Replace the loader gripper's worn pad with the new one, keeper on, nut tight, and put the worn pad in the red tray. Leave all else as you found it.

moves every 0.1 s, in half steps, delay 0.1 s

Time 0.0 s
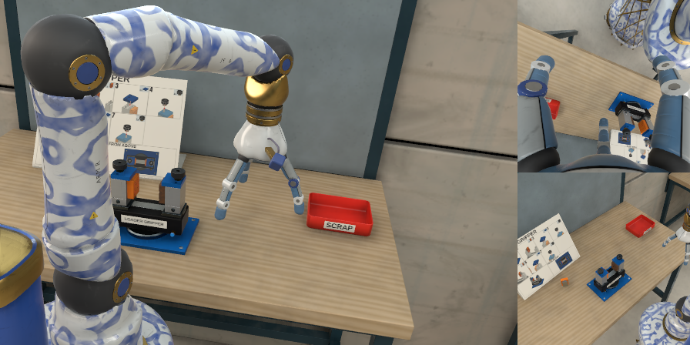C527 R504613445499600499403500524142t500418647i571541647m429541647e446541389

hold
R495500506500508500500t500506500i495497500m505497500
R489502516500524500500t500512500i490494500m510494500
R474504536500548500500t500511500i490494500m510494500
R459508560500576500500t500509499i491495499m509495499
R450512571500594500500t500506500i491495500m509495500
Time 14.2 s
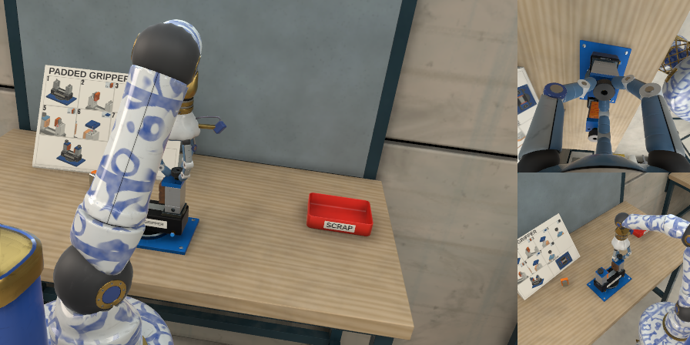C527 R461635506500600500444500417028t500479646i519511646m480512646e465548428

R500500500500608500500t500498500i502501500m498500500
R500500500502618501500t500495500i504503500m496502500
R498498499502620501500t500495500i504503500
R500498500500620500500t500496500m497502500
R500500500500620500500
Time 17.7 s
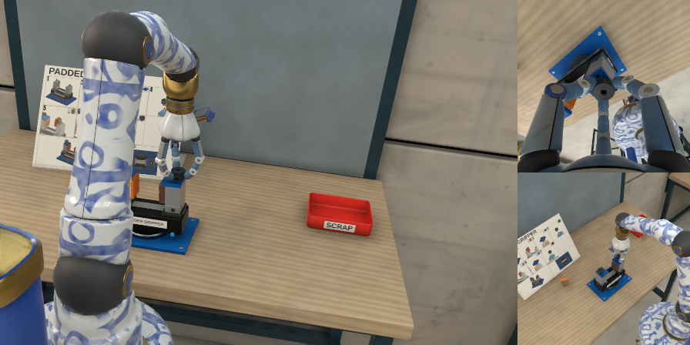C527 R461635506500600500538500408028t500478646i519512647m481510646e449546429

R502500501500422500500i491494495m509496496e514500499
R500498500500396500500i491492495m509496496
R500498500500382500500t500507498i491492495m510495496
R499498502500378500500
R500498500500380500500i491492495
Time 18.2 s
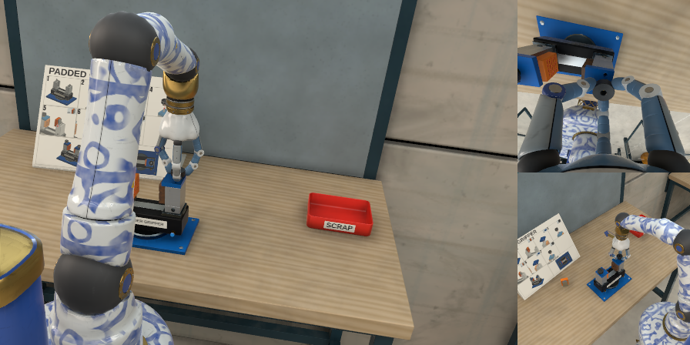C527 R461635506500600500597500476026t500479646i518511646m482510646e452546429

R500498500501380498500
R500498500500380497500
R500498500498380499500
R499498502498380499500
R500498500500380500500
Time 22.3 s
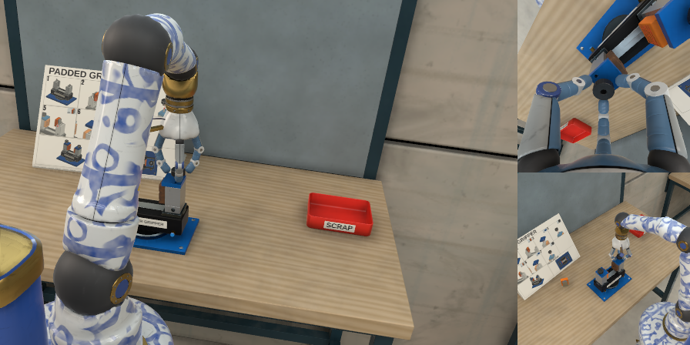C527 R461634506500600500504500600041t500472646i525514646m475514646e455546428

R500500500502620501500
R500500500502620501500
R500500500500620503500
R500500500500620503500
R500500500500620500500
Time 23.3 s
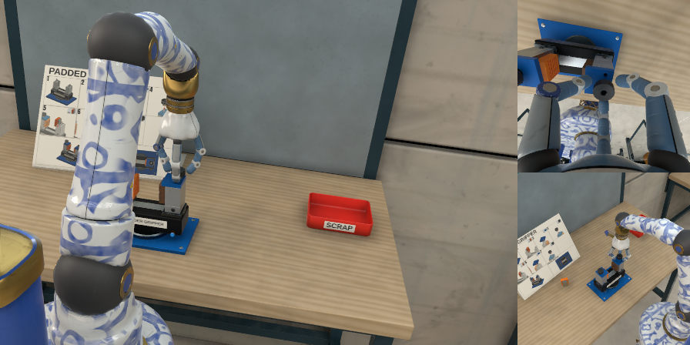C527 R461635506500600500575500434041t500472646i525514646m475514646e450546429

R500500500502610501500
R498498499502570501500
R500498500500526500500
hold
R500500500
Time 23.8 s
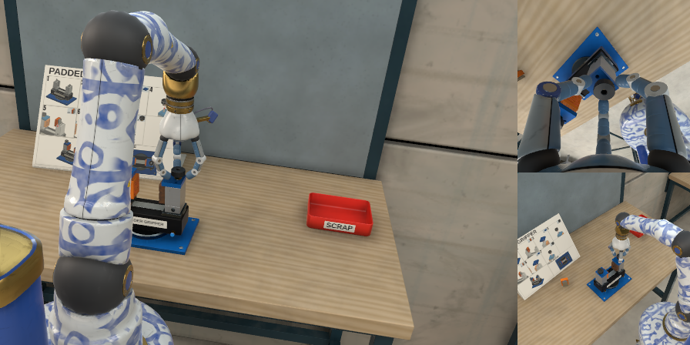C527 R461634506500600500520500402041t500472646i525514646m475514646e449546429

Rt500502500i498499500m502499500
R500500500500496500500t500507500i493496500m507496500
R500500500500490500500t500511500i490495500m510495500
R501500498500484500500t500501500i497499499m503499499
R501500498500478500500t500503498i494497497m506497497
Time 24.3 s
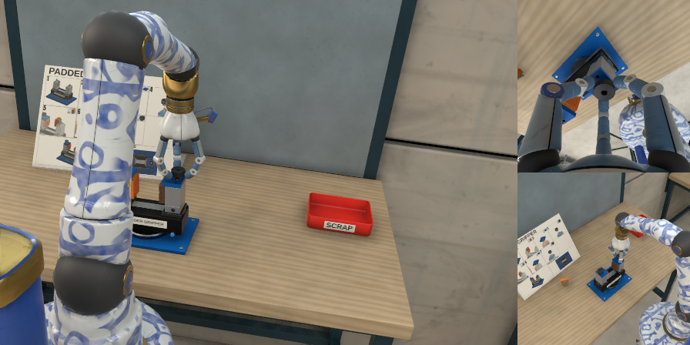C527 R461634506500600500525500403028t500479646i519511647m480511647e449546429

R500500500500466500500t500506496i490494494m511495494
R500498500500450500500t500508497i489493495m512494495
R500498500498420499500t500505498i492494496m509495496
R500498500500394497500t500504499i494495497m507496497
R500498500500382500500t500505498i493494496m508496496e515500497
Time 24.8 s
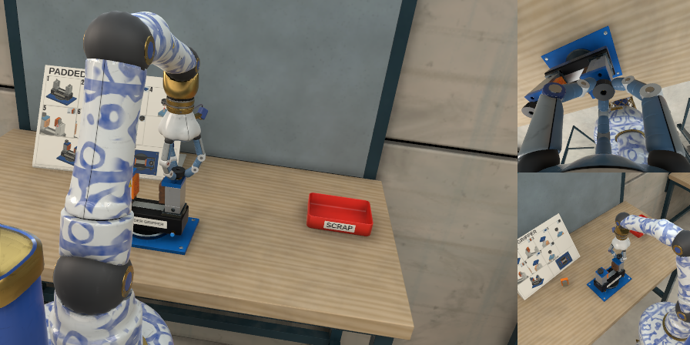C527 R461635506500600500570500428026t500479645i518511645m481510646e450546429

R500498500500380500500t500506498i492494496m510496496
R500498500500380500500t500507497i490493495m510495495
R500498500498380499500
R500498500498380499500
R500498500500380500500i491493496
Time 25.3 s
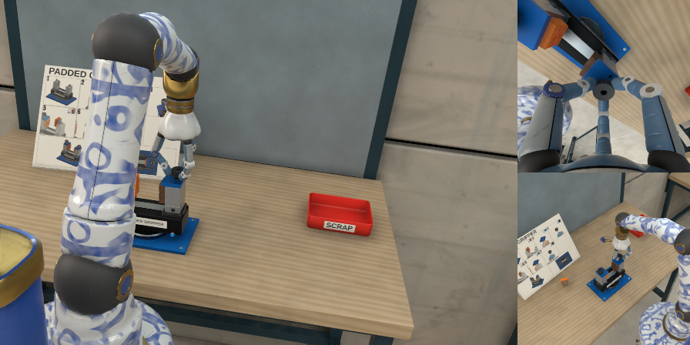C527 R461635506500600499595500531026t500479645i518511645m482510645e453546429

R500498500500380500500
R500498500498380499500
R500498500500380497500
R498498499500378500500
R500498497498378499500
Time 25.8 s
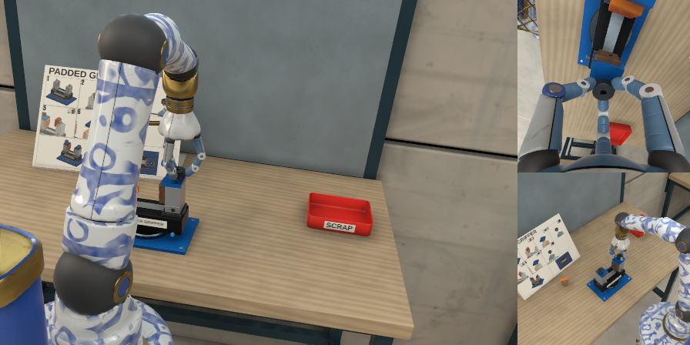C527 R461634506500600500514500599026t500479645i518511646m482510645e455546428

R501498498498380499500e517500499
R501498498498380499500
R501498498498380499500
R500498500498380499500
R501498498500380500500
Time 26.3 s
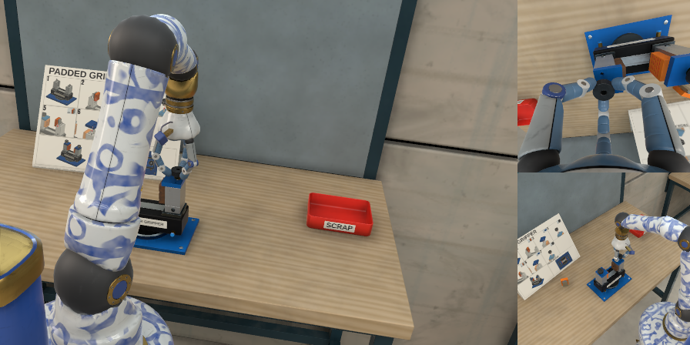C527 R461634506500600500417500555026t500479645i518511646m482510645e459547428

R501498498500380500500
R501498498500380497500i491492495m511496496
R500498500498380499500
R501498498498380499500
R501498498500380500500e524506497
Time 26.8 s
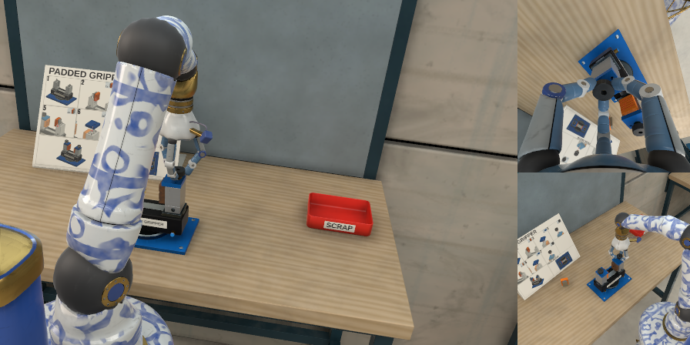C527 R461634506500600500414500449026t500479645i518511646m482510646e463547428

R501498498500388500500
R501500498500428500500
hold
hold
R500498500500500500500
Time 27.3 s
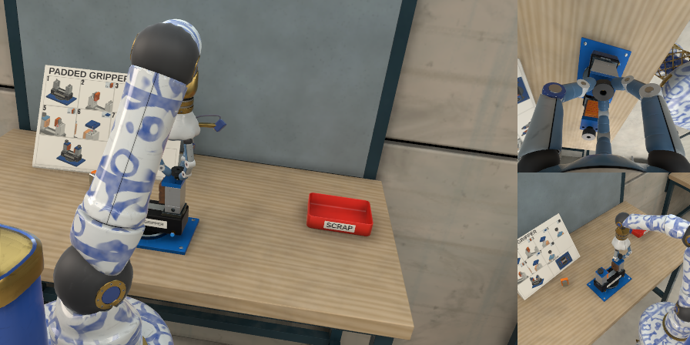C527 R461634506500600500463500407026t500479645i518510645m482510646e466548427

hold
R500500500500502500500t500505498i493495496m508497496
R500500500500508500500t500502499i498498499m503499499
R500498500500518500500t500499500i501500500m499500500
R501498498500538500500t500499500i501501500m499500500
R501500498500558500500t500498500i501501500m498500500
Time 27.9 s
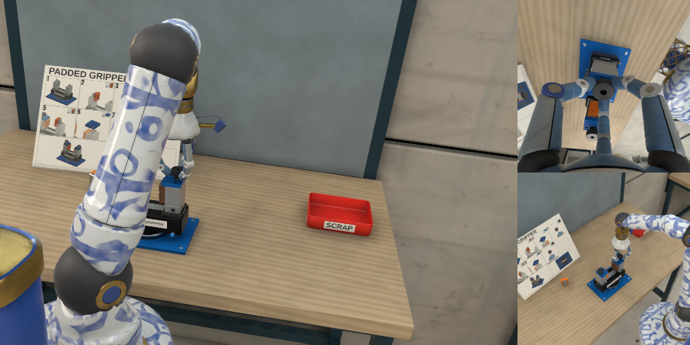C527 R461634506500600500449500414029t500477646i519511646m481512646e465548427

R500500500500582500500t500498500i502502500m498500500
R502500501502604501500t500497500i503502500m497501500
R500498500502612501500
R500498500500614500500t500498500i503502500m497502500
R499500502500612500500t500498501i503501501
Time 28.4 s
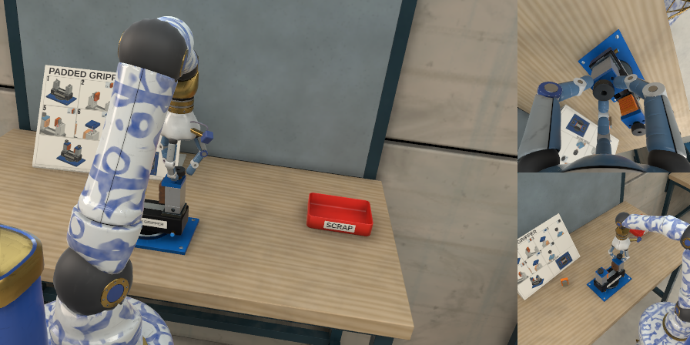C527 R461634506500600500401500489036t500474646i522513646m477513646e461547427

R500500500502612501500i502501501
R500500500502612501500
R500498500502614501500t500499500i501501500m499501500
R500498500502614501500
R500500500499612502500
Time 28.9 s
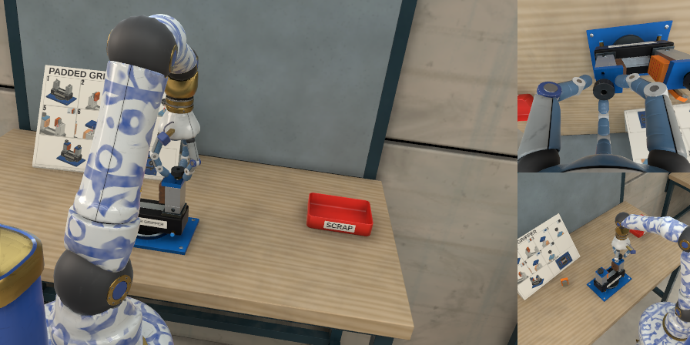C527 R461634506500600500442500581041t500472646i525514646m476514646e457546427

R500500500499612502500
R500500500502614501500
R500498500502614501500
R500500500502614501500
R500502500500612500500
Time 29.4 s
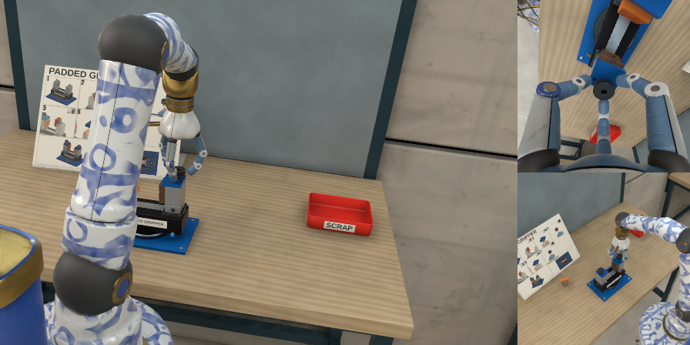C527 R461634506500600500542500591041t500471646i525515646m475514646e455546428

R500500500500612500500
R500498500502614501500
R500498500502606501500
R500500500502566501500
R500500500500524500500
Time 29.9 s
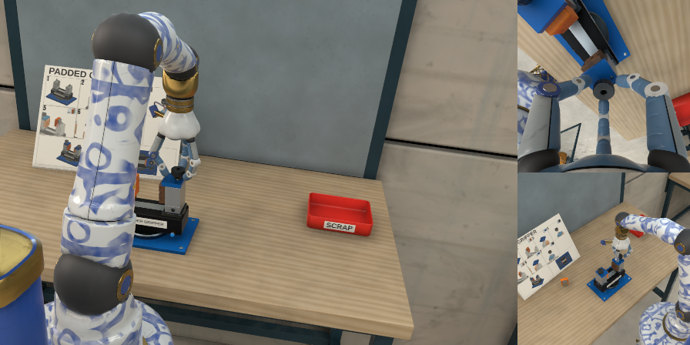C527 R461634506500600500597500522041t500471646i525515646m475514646e452546428

hold
hold
R500500500500496500500t500502500i498499500m502499500
R500500500500490500500t500508500i493496500m506496500
R500500500500484500500t500511500i490494500m509494500
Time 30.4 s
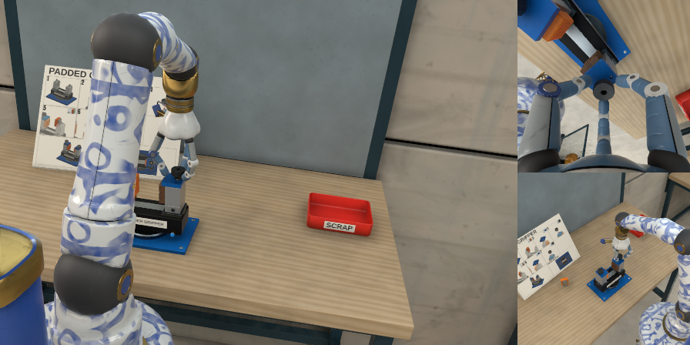C527 R461634506500600500597500524037t500474646i523514646m477513646e452546429

R500500500500478500500t500502499i498498499m502499499
R500500500500466500500t500504498i494496497m507496497
R500500500500450500500t500508496i490494495m511494495
R500498500500424500500
R500498500498400499500t500506498i492494497m508496497
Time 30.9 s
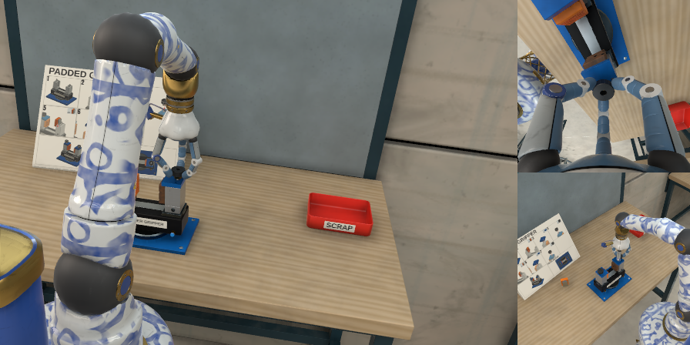C527 R461634506500600500579500561026t500479646i518511646m481510646e453546428

R500498500498390499500t500507498i492493496m510495496
R500498500500386500500t500508497i490493495m511495495
R501498498500386500500e517500496
R501498498498388499500
R501500498498386499500
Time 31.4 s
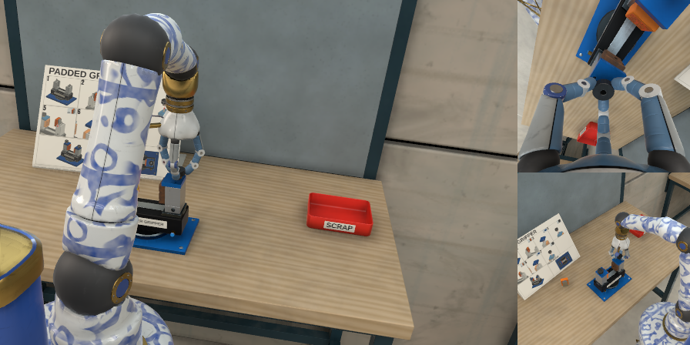C527 R461634506500600500487500599026t500479646i518511646m482510646e456546428

R500498500498386499500
R500498500500388500500
R501498498500388500500
R501498498500386497500
R500500500500386497500
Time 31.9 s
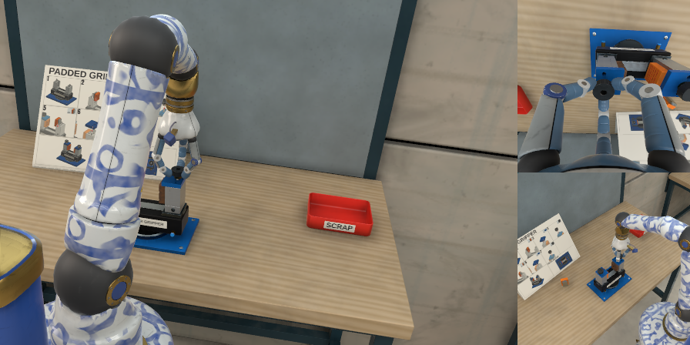C527 R461634506500600500407500537026t500479646i517511646m482510646e459547428

R500500500498386499500i491492495m510494495
R501498498498386499500
R501498498500386500500e521504497
R500500500500388500500
R500500500498388499500
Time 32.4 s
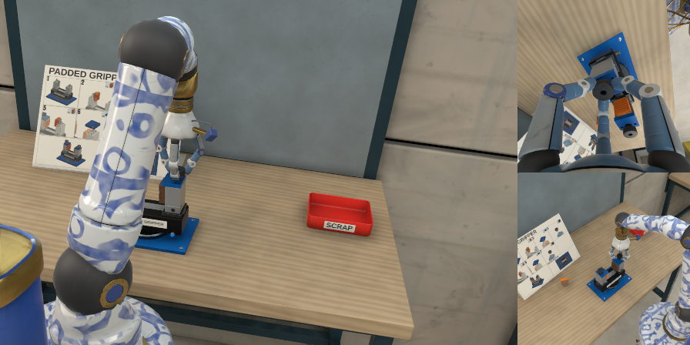C527 R461634506500600500422500437025t500479646i518510646m482510646e464547427

R500498500498394499500
R500496500500432500500
R501494498
hold
Rt500505498i494495497m506496498
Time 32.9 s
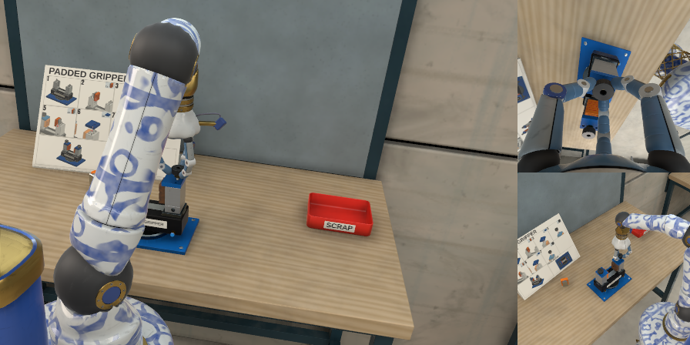C527 R461633506500600500463500407025t500479646i518510646m482510645e466548427

hold
hold
R500490500i494496497m506496497
R503480500
R520468498500508500500
